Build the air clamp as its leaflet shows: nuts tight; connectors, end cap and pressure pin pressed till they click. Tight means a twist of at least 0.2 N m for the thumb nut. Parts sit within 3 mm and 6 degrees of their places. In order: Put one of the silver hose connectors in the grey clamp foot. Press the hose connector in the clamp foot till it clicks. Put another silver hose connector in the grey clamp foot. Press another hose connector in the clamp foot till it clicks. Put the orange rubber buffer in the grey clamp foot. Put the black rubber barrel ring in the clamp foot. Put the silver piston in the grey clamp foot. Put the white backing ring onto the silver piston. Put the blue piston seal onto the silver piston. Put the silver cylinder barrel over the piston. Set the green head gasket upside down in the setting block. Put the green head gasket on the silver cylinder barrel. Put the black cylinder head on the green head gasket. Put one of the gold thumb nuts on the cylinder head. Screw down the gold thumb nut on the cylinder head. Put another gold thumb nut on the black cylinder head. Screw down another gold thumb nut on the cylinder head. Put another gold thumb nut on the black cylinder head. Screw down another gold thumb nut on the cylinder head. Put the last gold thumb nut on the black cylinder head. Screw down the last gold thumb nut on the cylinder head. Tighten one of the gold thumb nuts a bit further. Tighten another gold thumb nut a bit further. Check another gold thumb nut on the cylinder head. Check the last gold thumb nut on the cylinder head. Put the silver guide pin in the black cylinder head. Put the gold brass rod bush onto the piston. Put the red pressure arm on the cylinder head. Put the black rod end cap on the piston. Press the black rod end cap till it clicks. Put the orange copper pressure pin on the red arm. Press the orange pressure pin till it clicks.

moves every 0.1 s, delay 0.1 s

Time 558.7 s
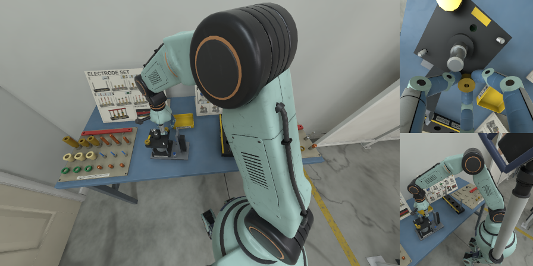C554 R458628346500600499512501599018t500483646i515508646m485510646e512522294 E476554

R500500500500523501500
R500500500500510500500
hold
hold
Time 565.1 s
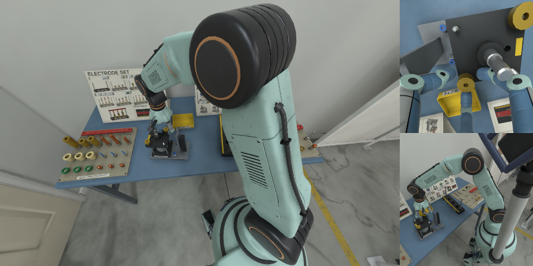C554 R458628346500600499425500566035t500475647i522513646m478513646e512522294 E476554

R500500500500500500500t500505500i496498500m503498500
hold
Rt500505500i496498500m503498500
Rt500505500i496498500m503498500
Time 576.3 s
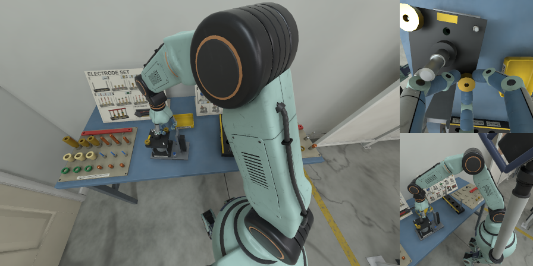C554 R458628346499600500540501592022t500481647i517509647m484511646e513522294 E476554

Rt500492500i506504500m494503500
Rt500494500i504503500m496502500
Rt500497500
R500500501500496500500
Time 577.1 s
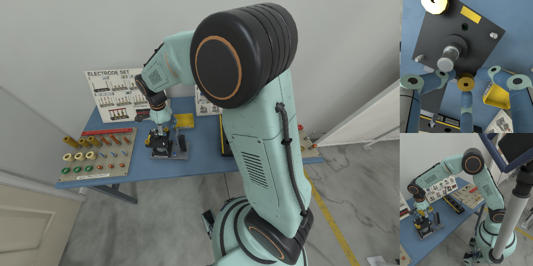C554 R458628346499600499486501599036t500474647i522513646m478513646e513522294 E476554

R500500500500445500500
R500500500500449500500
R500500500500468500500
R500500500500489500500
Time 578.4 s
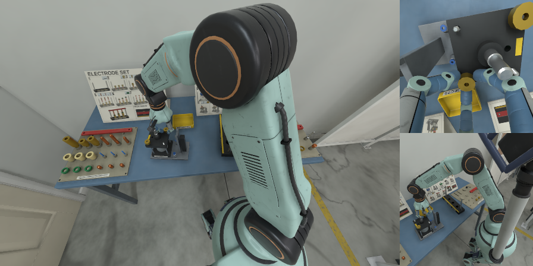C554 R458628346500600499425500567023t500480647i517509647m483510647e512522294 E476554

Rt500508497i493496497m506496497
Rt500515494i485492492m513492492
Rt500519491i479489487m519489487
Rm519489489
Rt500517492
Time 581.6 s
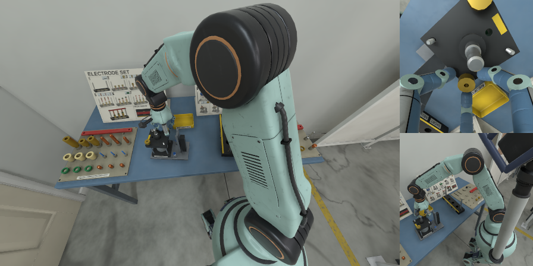C554 R458629346499600499447500585035t500474647i522513646m478513646e513522294 E476554

R500500500500480500500
hold
hold
R499500500500500500500t500505500i496498500m503498500
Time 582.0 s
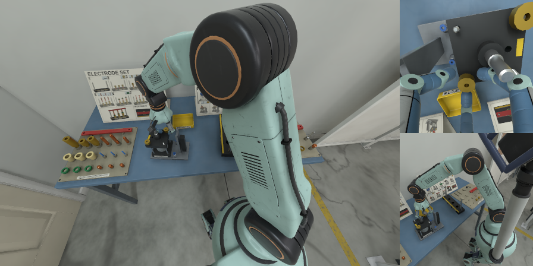C554 R458629346499600500425500566035t500474647i522513646m478513646e513522294 E476554

hold
R500500500t500505500i496498500m503498500
Rt500505500i496498500m503498500
Rt500505500i496498500m503498500
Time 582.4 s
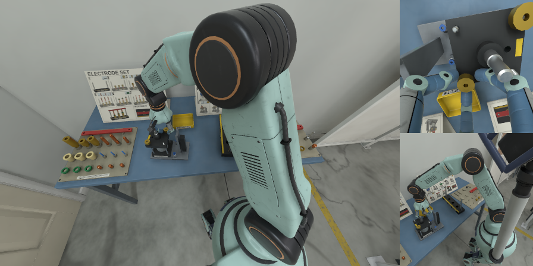C554 R458629346500600500425500566027t500480647i519511646m481511646e512522294 E476554

Rt500503500i496497500m503498500
Rt500500499i496497500m503498500
Rt500503499i499499499m500499500
Rt500509496i492495495m508495496
Rt500515494i485491491m515492492
Rt500518491i480489488m519489488
Ri481489489
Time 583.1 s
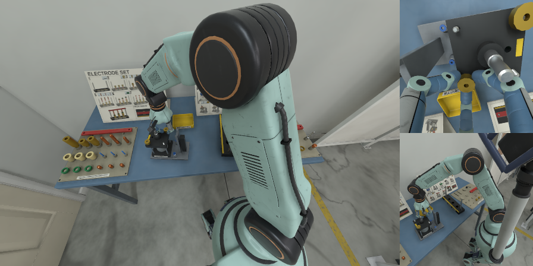C554 R458629346500600500425500566019t500483647i515509646m484509646e512522294 E476554

R500499501500502500500
R500499501500514500500t500514493i485490491m515491492
R500499500500528500500t500513494i486491492m513493493
R500499500500540500500t500514493i484491491m515491492
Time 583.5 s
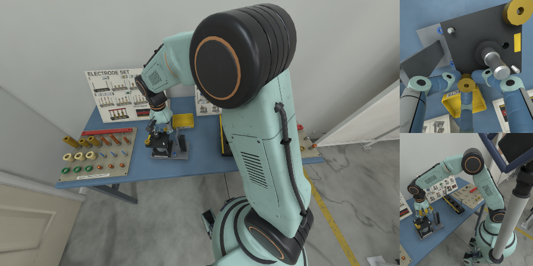C554 R458629346500600499436500577018t500483646i515508646m485509646e512522294 E476554

R499499500500549500500t500516492i482490489m516489490
R499499500500552500500t500517492i481490489m517488490
R500500500500551500500
R500500500500541500500
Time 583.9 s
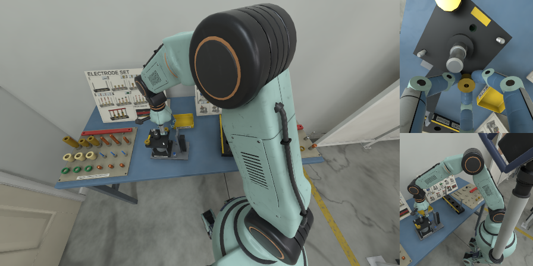C554 R458629346500600500503500600018t500483646i515509646m485509646e512522294 E476554

R500499500500530500500
R500499500500516500500
R500499500500506500500
hold
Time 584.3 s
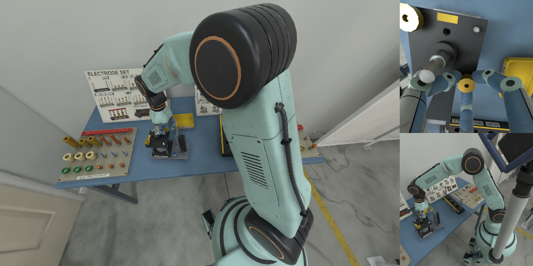C554 R458629346499600500540500592018t500484646i515509646m485509646e512522294 E476554

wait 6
Rt500508496i490494495m509494495
R500498500t500499500i499500500m501500500
Rt500498500i502501500m498501500
Rt500496500i503502500m497502500
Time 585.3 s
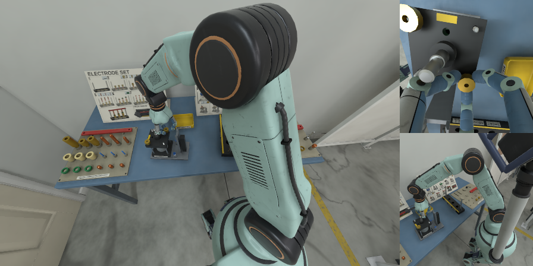C554 R458629346499600500540500592021t500482647i516509647m484510646e512522294 E476554

Rt500492500i506503500m494503500
R500500500t500493500m494503500
Rt500496500m497501500
hold
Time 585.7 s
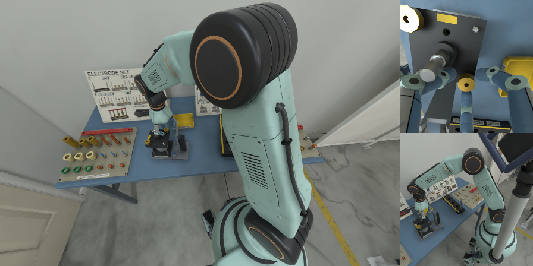C554 R458628346499600500540500592035t500474647i521512647m478513646e513522294 E476554

R500500500500487500500
R500500500500465500500
R500500500500450500500
R500501500500446500500
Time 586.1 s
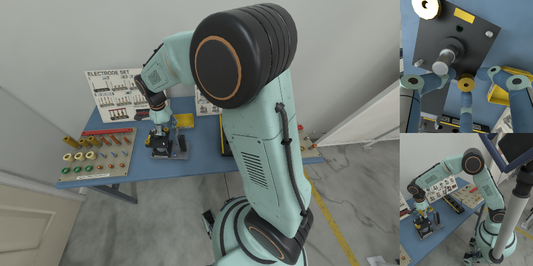C554 R458628346499600500507500600035t500474647i522513647m478513646e512522294 E476554

R500500500500445500500
R500500500500445500500
R500500500500457500500
R500500499500479500500
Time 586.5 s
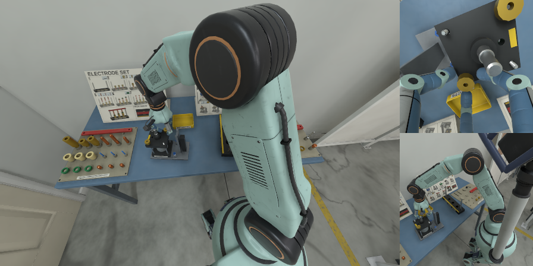C554 R458628346500600499432500574035t500474647i522513647m478513646e512522294 E476554

hold
hold
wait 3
R500501501
hold
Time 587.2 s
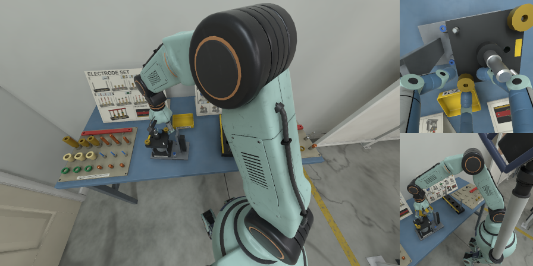C554 R458628345500600499425500566035t500474647i522513647m478513646e512522294 E476554

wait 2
Rt500506500i496497500m504498500
hold
Rt500506500i495497500m504498500
Rt500506500i495498500m504498500
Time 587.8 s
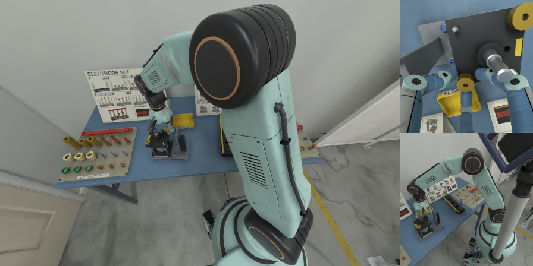C554 R458629346500600499425500566028t500479647i520511647m480512646e512522294 E476554

Rt500501500i495498500m504498501
R500500500i495497500m504498500
R500500500t500505498i496497498m503498498
Rt500512495i489493494m510493494
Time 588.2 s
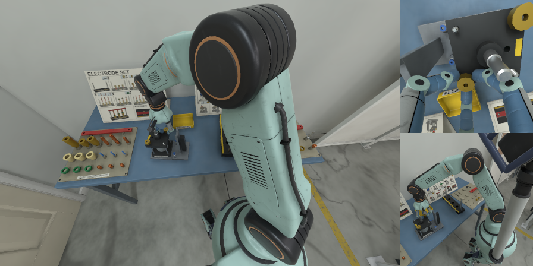C554 R458628346500600499425500566022t500480647i515509648m483510647e512522294 E476554

Rt500518492i482490488m517489489
Rt500518491i480489487m519488488
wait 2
R500499501500507500500
R500499501500521500500
R500499500500535500500
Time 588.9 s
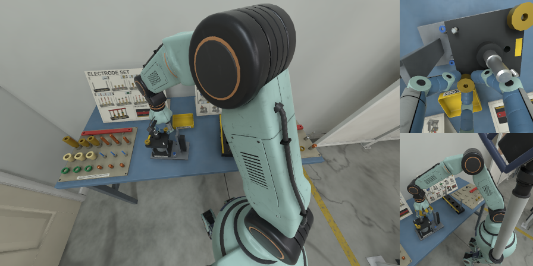C554 R458629346500600499431500573019t500483647i514508646m485510646e512522294 E476554

R500499500500545500500
R500499500500551500500
R501499500500553500500m518486489
R501499500500547500500
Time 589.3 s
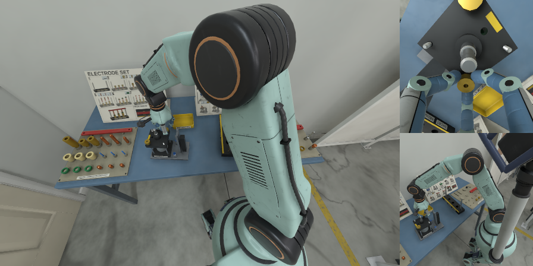C554 R458629346500600499483501599019t500483647i514508646m485511646e512522294 E476554

R500499500500536500500
R500499500500523500500
R500499500500510500500i479491488m516486489
hold
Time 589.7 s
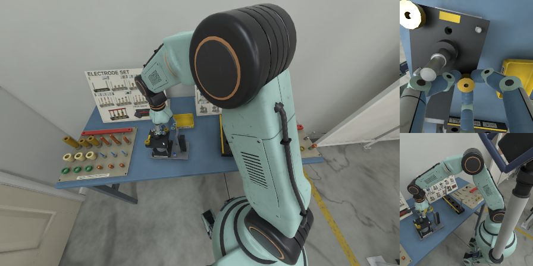C554 R458629346499600499539501592018t500483646i515507646m485510646e512522294 E476554

hold
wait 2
R500499499
Ri479492488m516485489
hold
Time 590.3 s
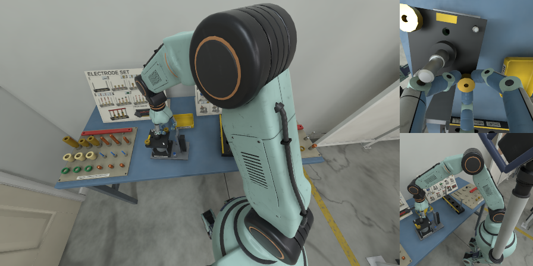C554 R458629346499600499540501592018t500483646i515508646m485510646e512522294 E476554

hold
Rt500508496i489495494m508492495
Rt500499500i500499500m501500500
Rt500498500i502501500m498501500
Rt500496500i503502500m497502500
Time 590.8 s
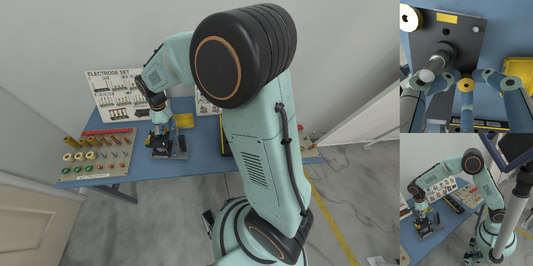C554 R458629346499600500540501592022t500481647i517509647m484512646e512522294 E476554

Rt500493500i506504500m494502500
Ri505504500m494502500
Rm497501500
Ri501501500m499500500
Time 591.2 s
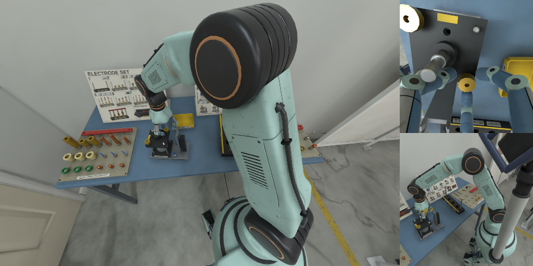C554 R458628345499600499540501592034t500475647i522512647m478513646e513522294 E476554

R500500500500487500500
R500500500500465500500
R500500500500451500500
R500499500500446500500
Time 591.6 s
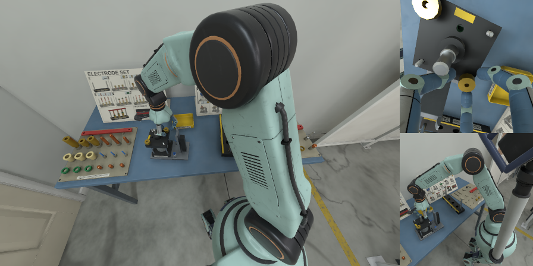C554 R458628345500600499507501600035t500474647i522513647m478513646e512522294 E476554

R500499500500445500500
R499500501500445501500
R499500501500458501500
R500500500500480500500
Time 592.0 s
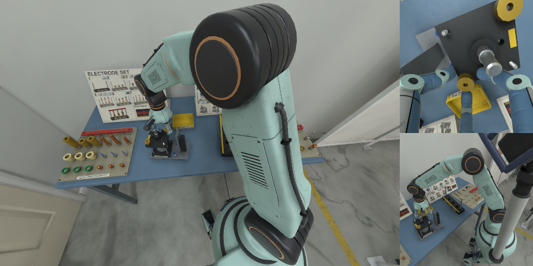C554 R458628346499600499432500574035t500474647i522513647m478513646e512522294 E476554

hold
hold
R500500500500500500500
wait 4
R500501500
hold
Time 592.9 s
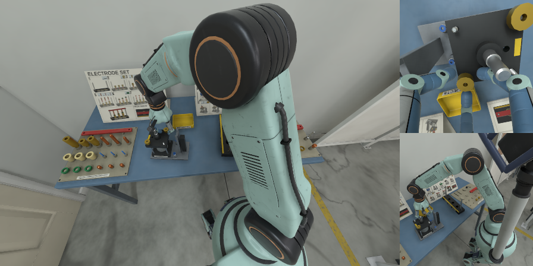C554 R458628346499600499425500566035t500474647i522513647m478513646e512522294 E476554

hold
hold
Rt500505500i495497500m503497500
hold
Rt500505500i495497500m504498500
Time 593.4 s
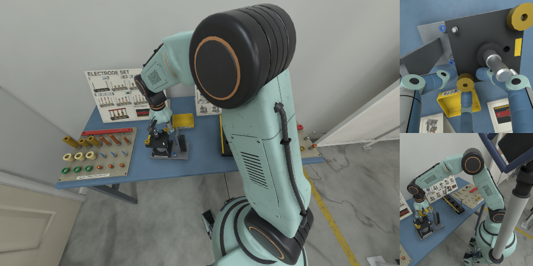C554 R458628346499600499425500567031t500477647i520511647m479512646e512522294 E476554

Rt500505500i495497500m504498501
Rt500505500i495497500m504498501
Rt500500499i495497500m504497500
Rt500504498i496498498m504497498
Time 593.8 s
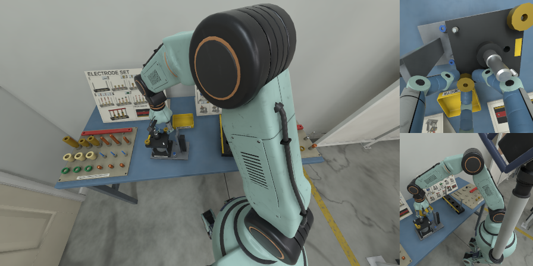C554 R458628346499600499425500567022t500480647i515509648m483510648e512522294 E476554

Rt500511495i488494493m512493493
Rt500517493i482490489m518489489
Rt500518491i480489487m520488487
Rt500517492
hold
R500499501500507500500
R500499501500521500500
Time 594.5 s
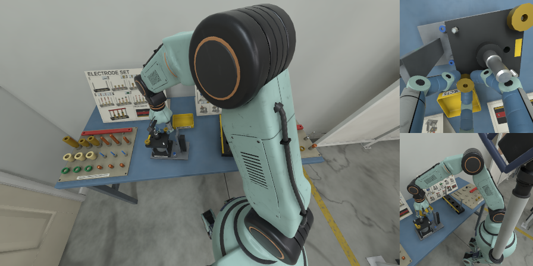C554 R458629346500600499426500568018t500482646i514507646m484510646e512522294 E476554

R500500501500535500500
R500499500500545500500i480491488m518486488
R500499500500551500500
R500499499500552499500i479492488m517484489
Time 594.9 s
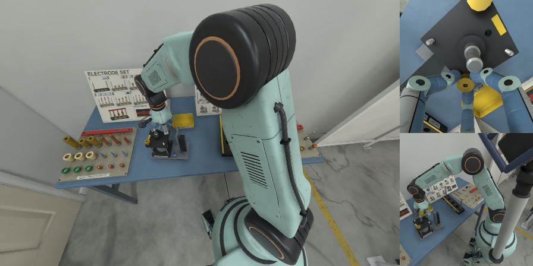C554 R458629346499600499474501596018t500482646i515506646m486511646e512522294 E476554

R500499499500547499500
R500499500500536500500i478493488m516482488
R500499500500524500500
R500499500500511500500m516481488
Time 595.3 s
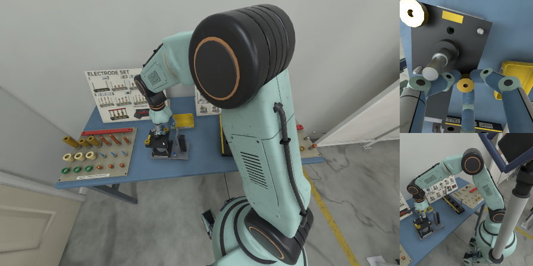C554 R458629346500600499535501594018t500483646i515506646m486512646e512522294 E476554

hold
hold
Ri478494488m516481487
hold
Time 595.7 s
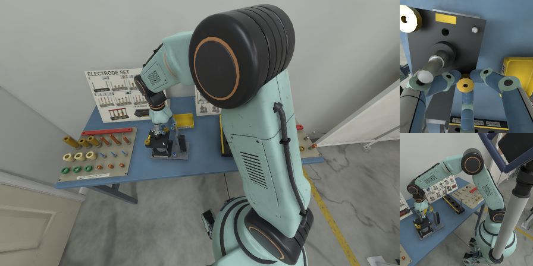C554 R458629346500600499540501592018t500483646i514506646m485511646e512522294 E476554

R500499499
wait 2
Rt500508497i488497495m509491495
Rt500499500i499500500m501500500
Rt500498500i502501500m498501500
R500499499t500496500i503502500m496501500
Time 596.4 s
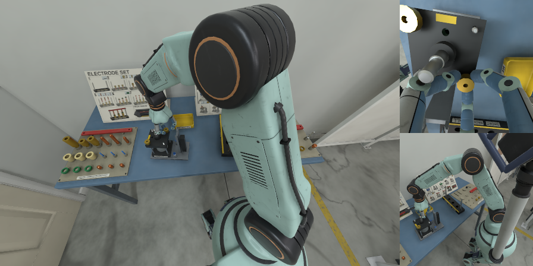C554 R458628346500600499540501592021t500481647i516507647m484512647e512522294 E476554

Rt500493499i507505499m493501499
Rt500494500i507505500
Ri504504500m497501500
Rm499500500
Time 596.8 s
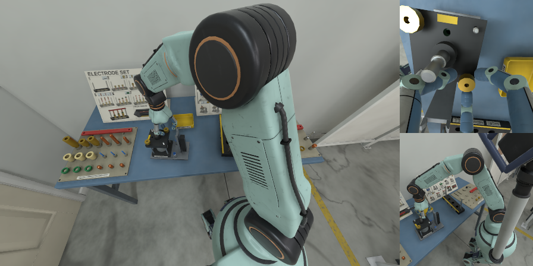C554 R458628346500600499540501592033t500475646i521511646m478513646e512522294 E476554

R500500500500487500500
R500500500500465500500
R500500501500451500500
R501500501500446501500
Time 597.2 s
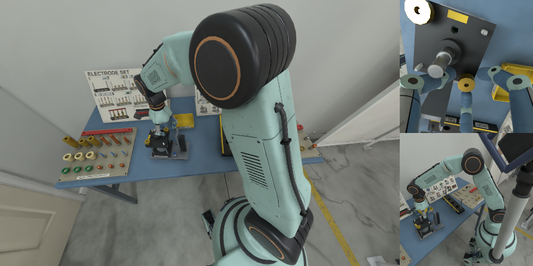C554 R458628346500600499506501600036t500474647i522513647m477513646e512522294 E476554

R501500500500445501500
R500500499500445500500
R500501499501457500500
R500501500500479500500
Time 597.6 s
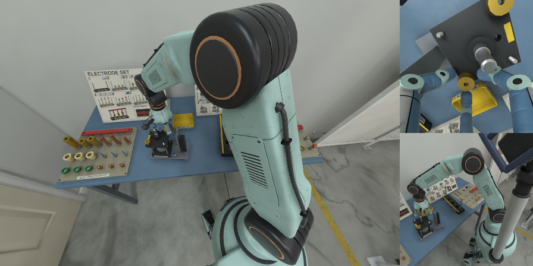C554 R458628346500600499432500574036t500474647i522513647m477513646e512522294 E476554

hold
R500500501500500500500
R500500500
Rt500505500i496497500m504498500
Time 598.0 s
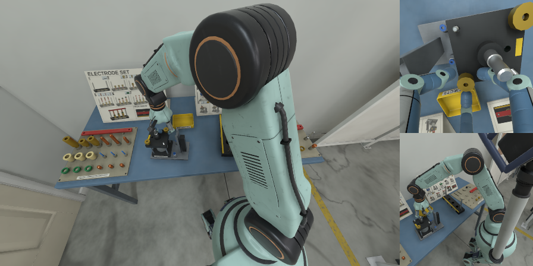C554 R458628346500600499425500566036t500474647i522513647m477513646e512522294 E476554

hold
Rt500505500i496497500m504498500
Rt500505500i495498500m504498500
Rt500505500i495498500m504498500
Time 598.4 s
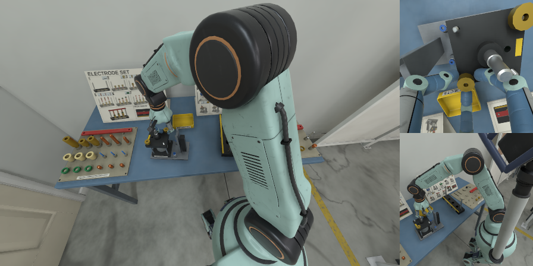C554 R458628346500600499425500566026t500480647i518510647m481511646e512522294 E476554

Rt500500499i495498500m504497500
Rt500502499i498499499m501499499
Rt500508497i491495495m508495496
Rt500515494i484491490m515491491
Rt500517491i480488487m520488488
Rt500516492
Ri482488489
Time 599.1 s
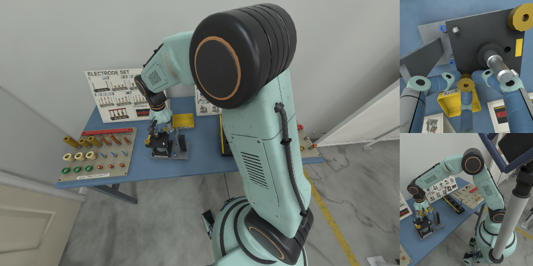C554 R458629346500600499425500566019t500483646i514509646m484510646e512522294 E476554

R500499501500508500500
R500499501500521500500
R500499501500534500500
R500499500500545500500i480490488m517488489
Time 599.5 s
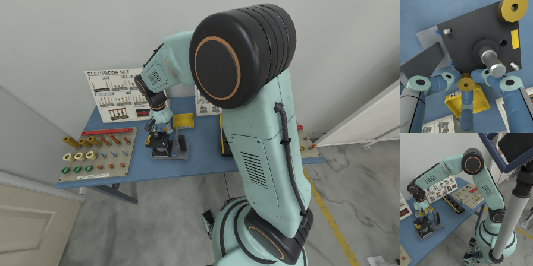C554 R458629346500600499441500581018t500483646i516507646m486510646e512522294 E476554

R499499500500551500500i479493488m515486489
R499499500500553500500i478494488m513484490
R499499500500547500500
R499499499500536500500i478495489m513483490
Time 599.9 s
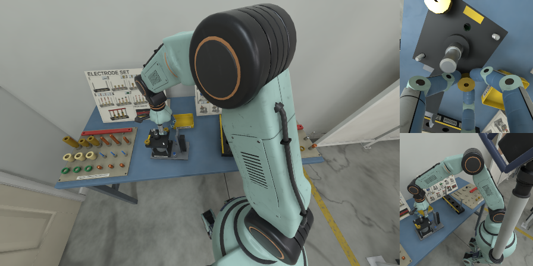C554 R458629346500600499512501599018t500483646i516505646m487512645e512522294 E476554

R499499499500523500500
R500499499500510500500i478497489m513480489
Ri479499490m512478489
R501499499
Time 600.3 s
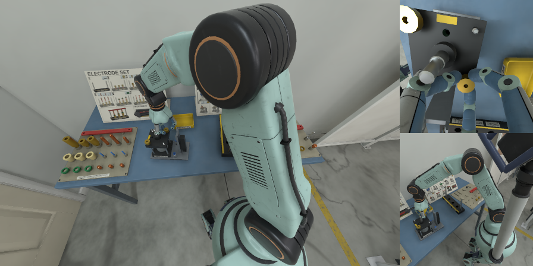C554 R458629346499600500539501592018t500483646i515504645m487514646e512522293 E476554

Ri478501490m512477488
Rt500508497i490498496m508490495
Rt500501500i500499500m501500500
Rt500498500i502501500m498501500
Rt500496500i503503500m496501500
Rt500493500i505506500m492501500
